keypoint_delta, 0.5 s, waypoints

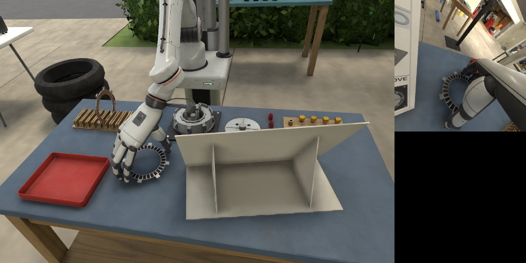R -202 609 590, -4 100 3, -72 -1 -69, 136, tips 21 -17 173, 30 151 175, 5 156 175, -17 148 173, -40 146 146. Base. Camera 636, -4 64 77, 100 7 0

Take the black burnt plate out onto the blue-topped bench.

R501504500496500498502500504t500501500i500500500m501495501r500501500l500501500 B500501500
